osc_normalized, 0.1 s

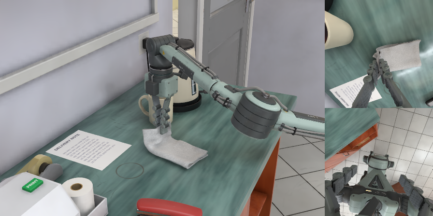R 332 27 259, 0 0 -100, 0 -100 0, 116. L 393 656 59, 1 0 -100, -86 -51 -1, 6. Camera -591 962 614, 86 -27 -43, -30 -95 -1

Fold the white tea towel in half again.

[0.000, 0.000, 0.000, 0.000, 0.000, 0.000, -1.00, -0.042, -0.028, 0.032, 0.025, -0.047, -0.001, 0.91]
